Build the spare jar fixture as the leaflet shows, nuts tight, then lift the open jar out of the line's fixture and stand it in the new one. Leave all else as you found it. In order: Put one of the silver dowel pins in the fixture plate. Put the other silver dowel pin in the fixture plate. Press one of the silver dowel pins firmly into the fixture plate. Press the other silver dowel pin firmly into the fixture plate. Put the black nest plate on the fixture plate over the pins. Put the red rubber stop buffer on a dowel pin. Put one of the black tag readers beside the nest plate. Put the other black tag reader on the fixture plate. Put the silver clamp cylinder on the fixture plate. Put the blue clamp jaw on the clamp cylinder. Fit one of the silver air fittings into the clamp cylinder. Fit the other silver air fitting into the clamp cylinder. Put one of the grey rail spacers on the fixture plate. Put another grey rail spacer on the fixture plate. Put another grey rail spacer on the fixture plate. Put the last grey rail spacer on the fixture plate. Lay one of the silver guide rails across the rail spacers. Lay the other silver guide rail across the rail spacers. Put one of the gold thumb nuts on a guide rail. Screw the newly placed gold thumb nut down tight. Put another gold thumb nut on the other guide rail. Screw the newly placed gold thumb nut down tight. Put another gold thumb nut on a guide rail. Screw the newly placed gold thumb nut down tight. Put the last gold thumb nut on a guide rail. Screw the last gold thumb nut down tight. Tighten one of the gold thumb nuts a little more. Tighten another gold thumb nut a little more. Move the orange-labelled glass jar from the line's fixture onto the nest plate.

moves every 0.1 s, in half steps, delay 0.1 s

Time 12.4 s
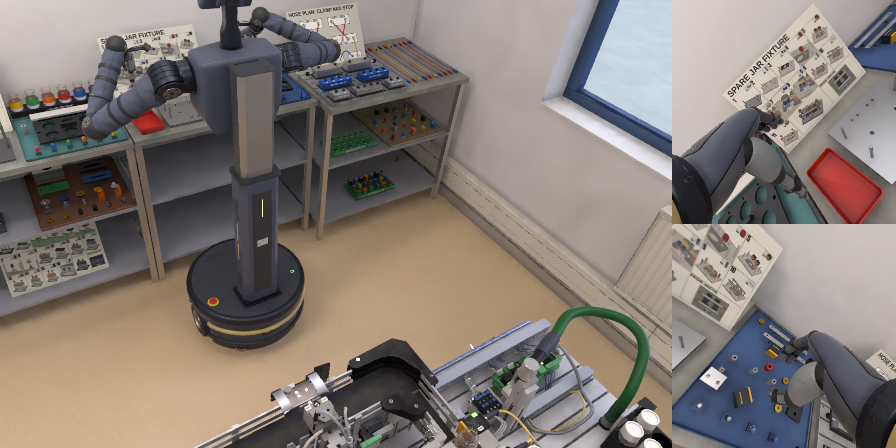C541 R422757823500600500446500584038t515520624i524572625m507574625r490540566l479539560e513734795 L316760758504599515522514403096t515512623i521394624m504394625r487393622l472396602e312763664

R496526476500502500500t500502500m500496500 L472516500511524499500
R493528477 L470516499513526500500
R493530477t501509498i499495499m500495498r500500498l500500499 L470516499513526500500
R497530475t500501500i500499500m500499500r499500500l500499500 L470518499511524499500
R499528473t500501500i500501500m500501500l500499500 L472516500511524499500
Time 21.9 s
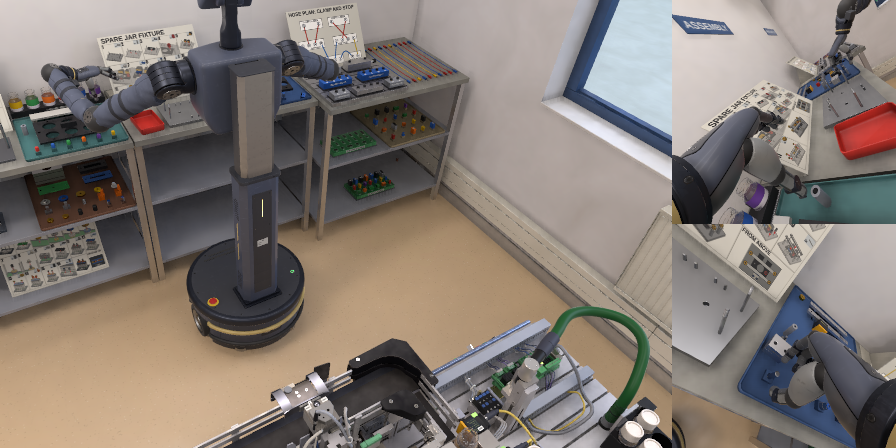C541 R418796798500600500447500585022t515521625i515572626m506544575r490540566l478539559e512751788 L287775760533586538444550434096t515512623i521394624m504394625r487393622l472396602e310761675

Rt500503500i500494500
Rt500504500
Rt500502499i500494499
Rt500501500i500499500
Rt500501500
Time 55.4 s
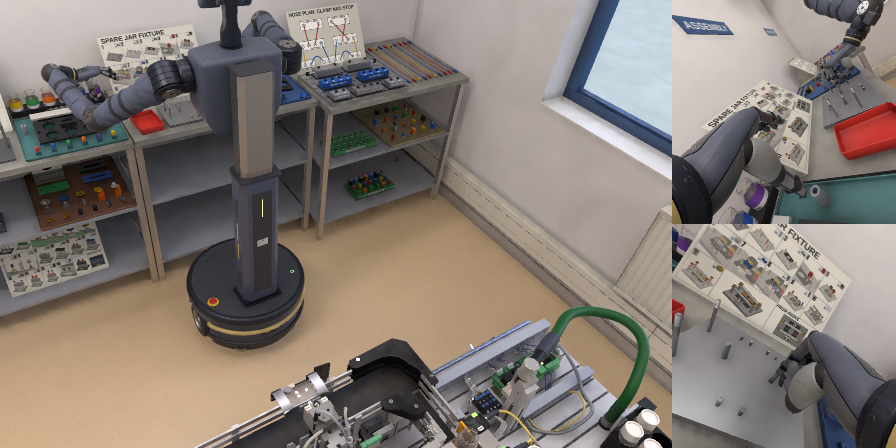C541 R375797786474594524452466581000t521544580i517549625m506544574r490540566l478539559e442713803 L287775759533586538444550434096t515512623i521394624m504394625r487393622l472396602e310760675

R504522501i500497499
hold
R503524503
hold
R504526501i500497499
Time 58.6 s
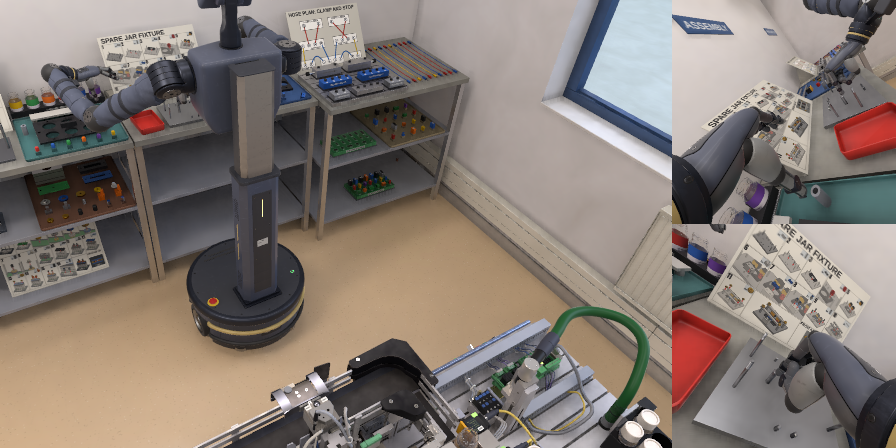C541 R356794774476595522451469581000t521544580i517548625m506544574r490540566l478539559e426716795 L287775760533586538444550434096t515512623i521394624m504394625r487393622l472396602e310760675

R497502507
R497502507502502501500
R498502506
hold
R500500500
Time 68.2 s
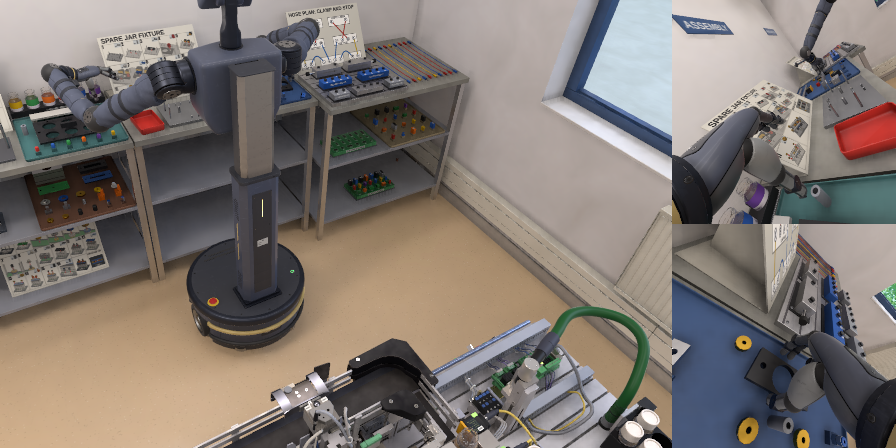C541 R458804866499600500590501543067t515506624i524588625m506588625r490540566l478539560e489718807 L287775760533586538444550434096t515512623i521394624m504394625r487393622l472396602e310761675

R500500500
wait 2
R500502500
R500504500
R500504500
R500504500
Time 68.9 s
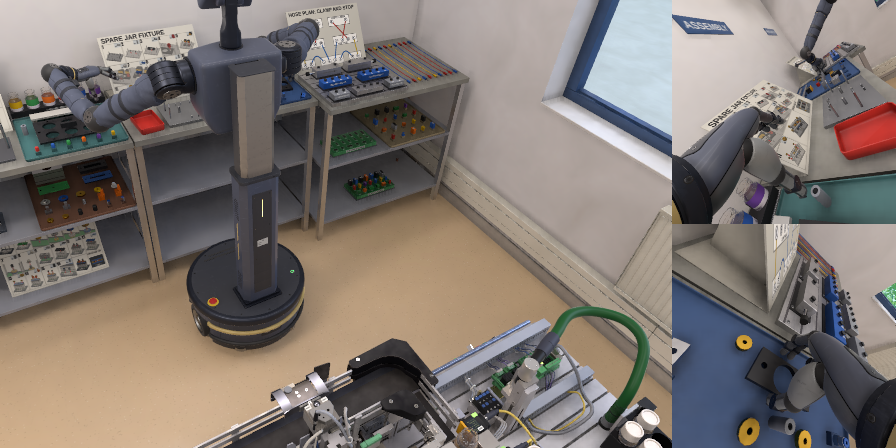C541 R458805866499600500590501543067t515506624i524588625m506588625r490540566l478539560e489718807 L287775760533586538444550434096t515512623i521394624m504394625r487393622l472396602e310761675

R500504500
R500504500
R500504500
R500504500
R500504500501500498500
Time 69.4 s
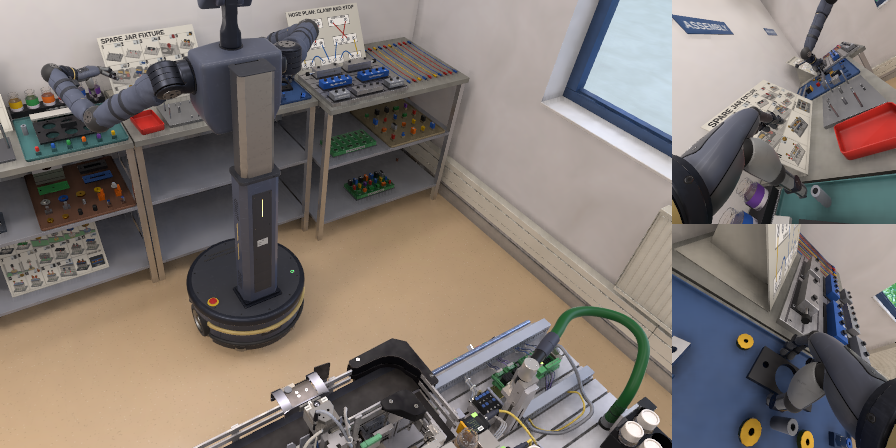C541 R458806866499600500590501543067t515506624i524588625m506588625r490540566l478539560e488719807 L287775760533586538444550434096t515512623i521394624m504394625r487393622l472396602e310761675

R500504497
R500504497
hold
hold
Rt500505500i500496500m500496500
R500500500i500495500m500495500
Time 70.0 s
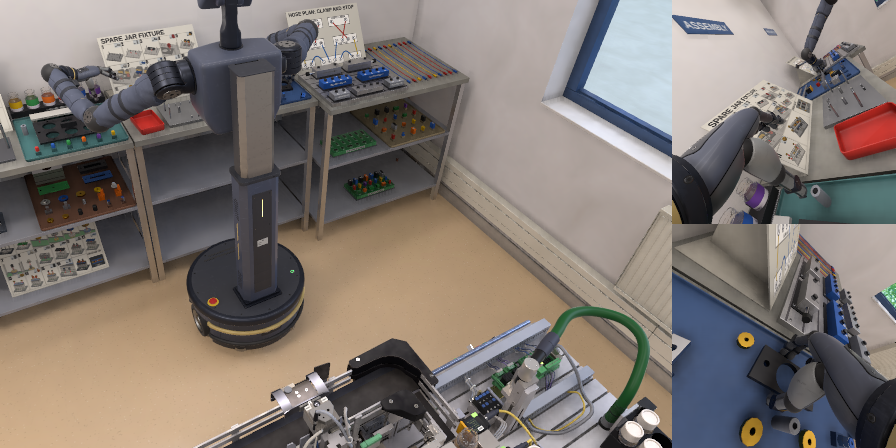C541 R458806866500600501590500543066t515507624i524587625m506588625r490540566l478539560e488719807 L287775760533586538444550434096t515512623i521394624m504394625r487393622l472396602e310761675

Rt500505500i500495500
Rt500505500i500495500m500495500
Rt500504500i500495500m500495500
Rt500499500i501500500m500495500
Rt500499500i500499500m500499500
Rt500508500i499497500m500497500r500500499l501500499
Rt501517498i499492499m500494498r500500497l501500497
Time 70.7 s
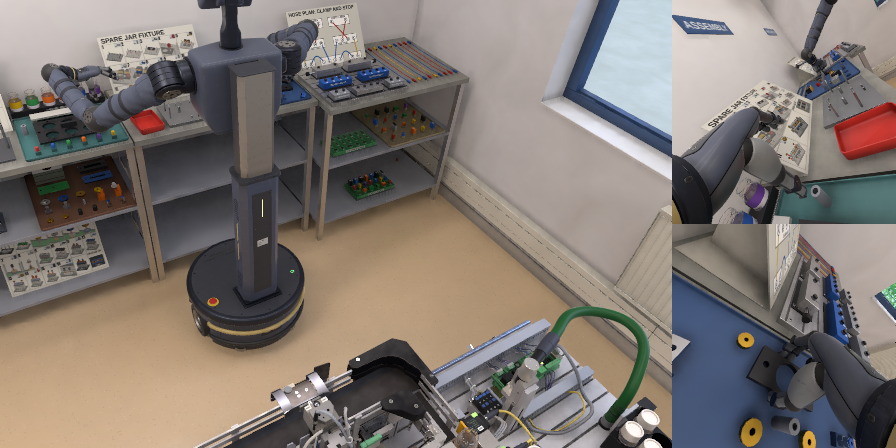C541 R458806866500600501590500543056t515511624i524582626m506582625r490540566l478539560e488719807 L287775760533586538444550434096t515512623i521394624m504394625r487393622l472396602e310761675

Rt501523497i499490499m500491498
R500500500t501520497r500500497
R500496500t502521497i499488499m500489498r500500497l501501497
R500482500
R500464500r500500497
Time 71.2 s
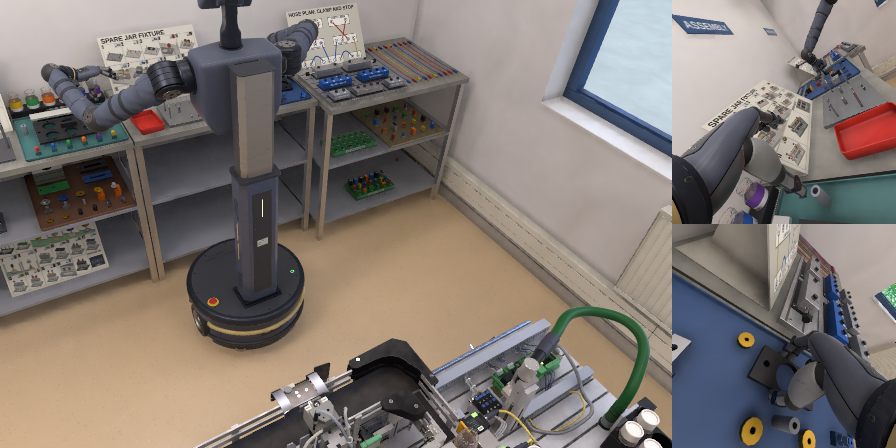C541 R458805866500600500590500543053t515513624i524581625m507581625r490540562l479540555e488719807 L287775760533586538444550434096t515512623i521394624m504394625r487393622l472396602e310761675

R500442497r500500497l500500498
R498424496500498500500
R490430490500492500500m499490498r500501497l500500498
R481446479500486500500
R468464466500480500500
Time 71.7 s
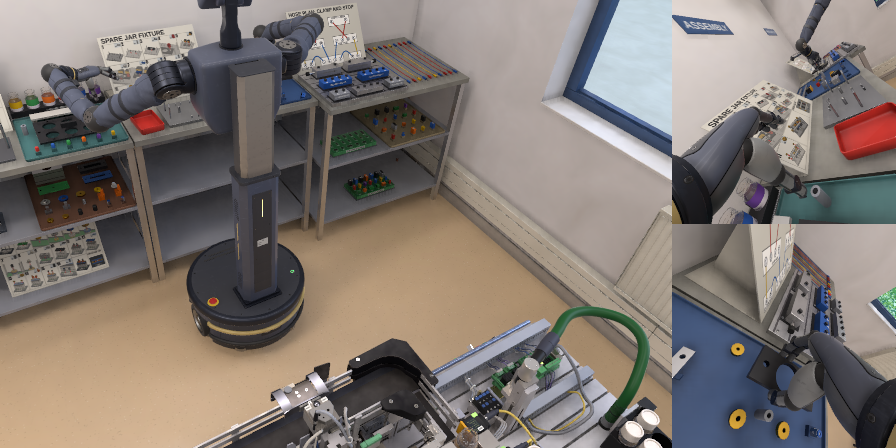C541 R456788863500600501587500549053t515513624i523581625m506581625r490541558l479540553e494710806 L287775760533586538444550434096t515512623i521394624m504394625r487393622l472396602e310761675

R457476458500476500500r500501498l500501499
R454482452500472500500
R452484448497470500500
R452484448497470500500t501522496r499502499l500501499e497484500
R451484450500472500500
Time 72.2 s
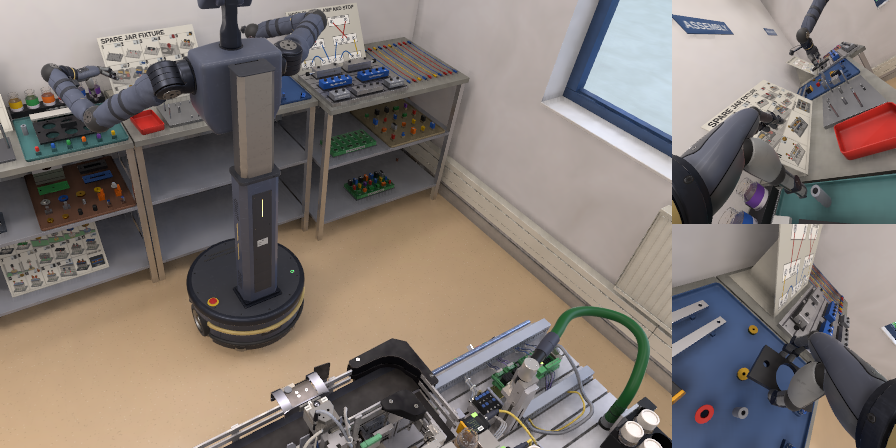C541 R443783850500600500571500570053t515513624i523581625m506581625r490542556l478541551e496707805 L287775760533586538444550434096t515512623i521394624m504394625r487393622l472396602e310760675

R451486450500470500500
R452488448499470502500
R450488447499470502500
R447490447500470500500
R443492449500472500500
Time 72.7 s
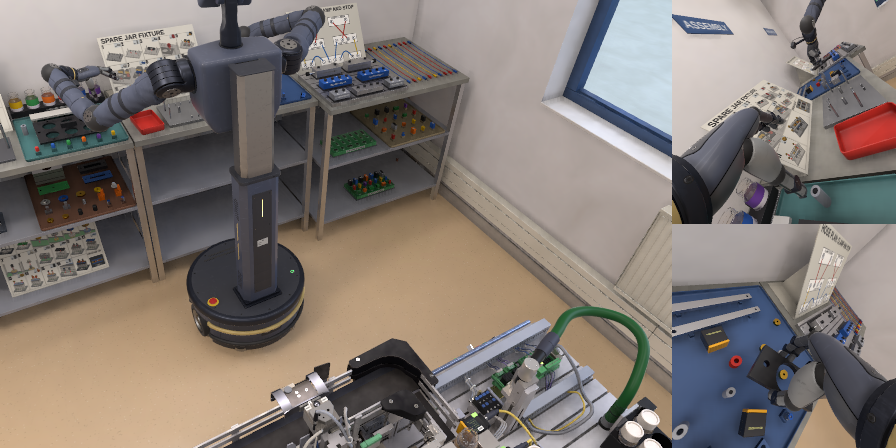C541 R429780835499600500549500587053t515513624i523581625m506581625r490543556l478542551e493704806 L287775760533586538444550434096t515512623i521394624m504394625r487393622l472396602e310760675

R441494449500472500500e462488505
R437500447500470500500
R437502447500470500500
R439500448499470502500
R441500449497470500500
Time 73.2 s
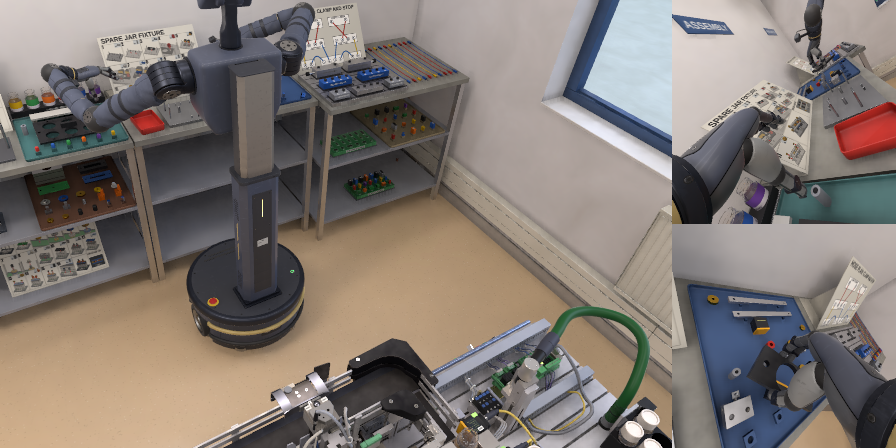C541 R411779821499600500522500598053t515513624i523581625m506581625r490543556l478542551e481703808 L287775760533586538444550434096t515512623i521394624m504394625r487393622l472396602e310761675

R441500449500470500500
R439500448500470500500
R439498448500472500500t500521497i500489499
R439496448500472500500
R438498450500470500500
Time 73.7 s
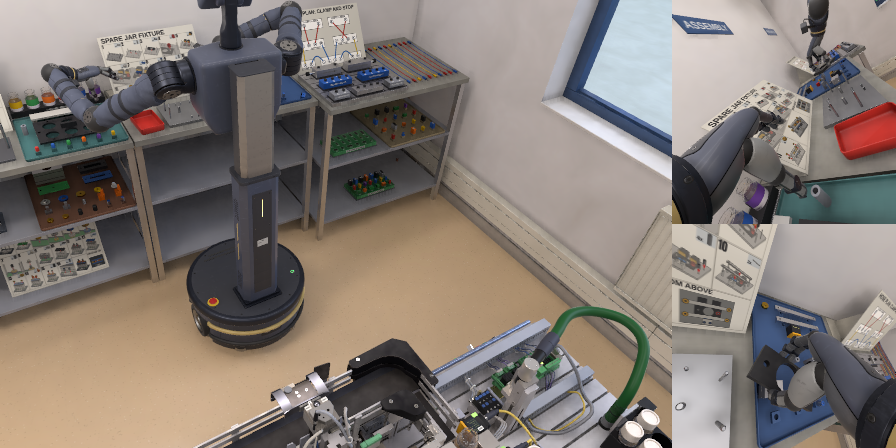C541 R394779807500600500494500600053t514513624i524581625m506581625r490543556l478542551e467703808 L287775760533586538444550434096t515512623i521394624m504394625r487393622l472396602e310761675

R438500450499470502500
R441502449499470502500e449496493
R443502449500470500500
R441500449500470500500
R439498451500472500500
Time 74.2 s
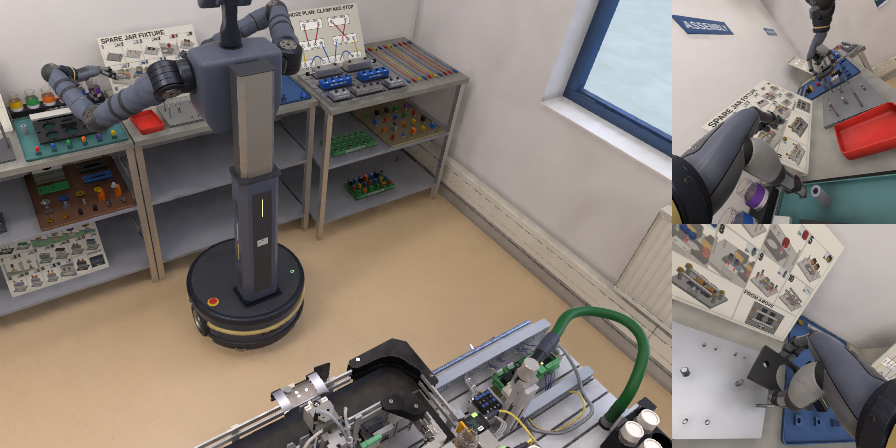C541 R378780793500600500465500594053t514513624i524580626m506581625r490543556l478542551e453702806 L287775760533586538444550434096t515512623i521394624m504394625r487393622l472396602e310760675

R442500454500472500500
R447508455499474502500
R455526461500482503500
R463544470502490501500
R472552480500494500500t502521497
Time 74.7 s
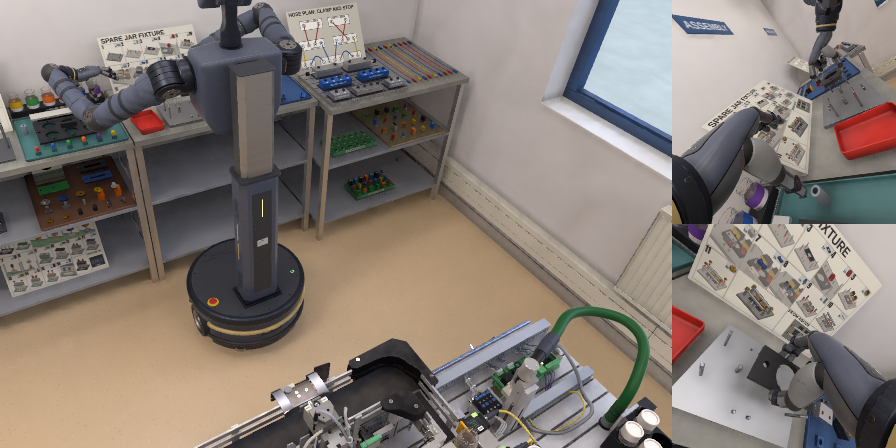C541 R364785781500600500448500585053t514513624i524580626m506581625r490543556l478542551e440707802 L287775760533586538444550434096t515512623i521394624m504394625r487393622l472396602e310760675

R483552489
R494542495
R500528497
R503514500
hold
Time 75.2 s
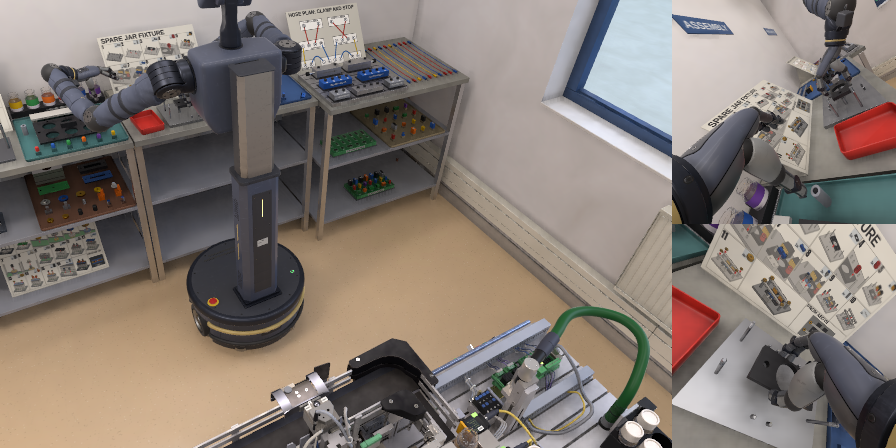C541 R361795780500600500447500585053t514513624i524580626m506581625r490543556l478542551e436713800 L287775760533586538444550434096t515512623i521394624m504394625r487393622l472396602e310760675

hold
hold
R498500499500502500500
R497500500t503522497
R496500499
R496502499501502498500
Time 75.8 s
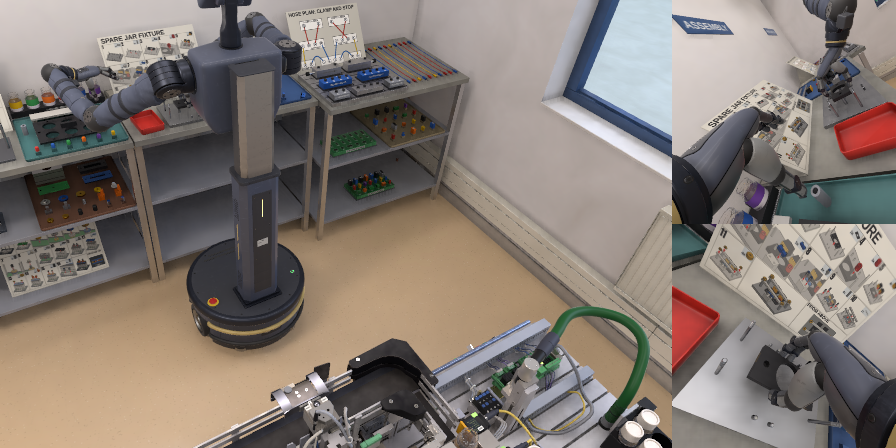C541 R361795780500600500447500585053t515513624i524581626m506581625r490543556l478542551e435714800 L287775760533586538444550434096t515512623i521394624m504394625r487393622l472396602e310760675

hold
hold
R500498500
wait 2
R500504500
R500508500
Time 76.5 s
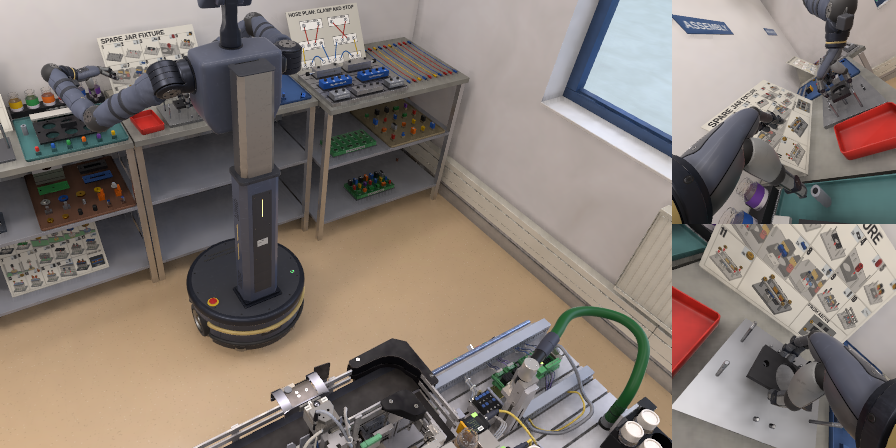C541 R360796780500600500448500586053t515513625i524581626m506581625r490543556l478542551e434714800 L287775760533586538444550434096t515512623i521394624m504394625r487393622l472396602e310760675

R500508500
R500510500
R500500500
hold
hold
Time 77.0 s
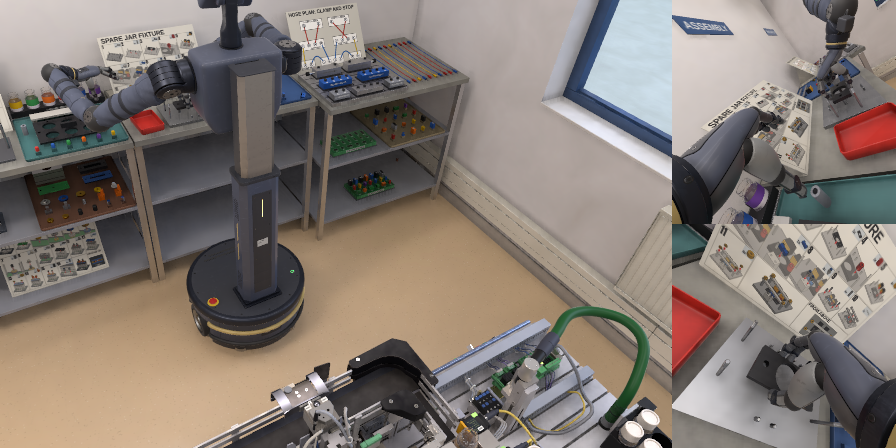C541 R360796780500600500448500585053t515513625i524581626m506581625r490543556l478542551e434714799 L287775760533586538444550434096t515512623i521394624m504394625r487393622l472396602e310760675

hold
R500500500
hold
hold
R500500500499498502500
hold
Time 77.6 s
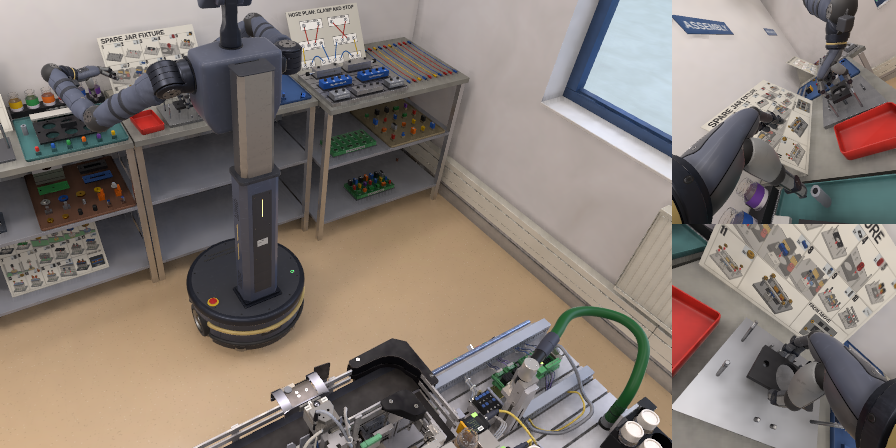C541 R360796780500600500448500585053t515513625i524581626m506581625r490543556l478542551e435714800 L287775760533586538444550434096t515512623i521394624m504394625r487393622l472396602e310760675

R500500500500498503500t501522497m500491499
R500498500500498503500
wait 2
Rm500490498
R503504500
R503508500
